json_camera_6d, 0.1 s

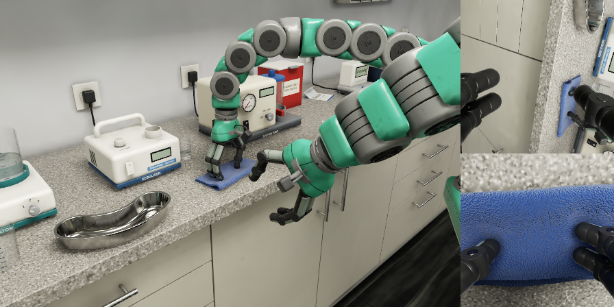R -8 42 1014, 2 91 41, -66 31 -68, 62, tips 0 -40 145, 12 39 147, -12 38 146. L 68 73 667, -50 46 73, -53 -83 16, 62, tips 0 40 145, 12 -39 147, -12 -39 147. Camera 473, -2 -91 -41
{"right": {"position": [-0.008, 0.042, 1.014], "rotation": [0.749, 0.259, -0.610, -0.662, 0.314, -0.680], "gripper": 0.062, "thumb": [0.000, -0.040, 0.145], "index": [0.012, 0.039, 0.147], "middle": [-0.012, 0.038, 0.146]}, "left": {"position": [0.068, 0.073, 0.667], "rotation": [-0.683, 0.314, -0.660, -0.535, -0.830, 0.159], "gripper": 0.062, "thumb": [0.000, 0.040, 0.145], "index": [0.012, -0.039, 0.147], "middle": [-0.012, -0.039, 0.147]}}

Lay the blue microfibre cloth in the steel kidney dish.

{"right": {"position": [-0.007, 0.045, 1.015], "rotation": [0.749, 0.257, -0.610, -0.662, 0.318, -0.679], "gripper": 0.052, "thumb": [0.000, -0.035, 0.145], "index": [0.012, 0.034, 0.147], "middle": [-0.012, 0.033, 0.146]}, "left": {"position": [0.068, 0.073, 0.667], "rotation": [-0.683, 0.314, -0.660, -0.535, -0.830, 0.159], "gripper": 0.062, "thumb": [0.000, 0.040, 0.145], "index": [0.012, -0.039, 0.147], "middle": [-0.012, -0.040, 0.146]}}
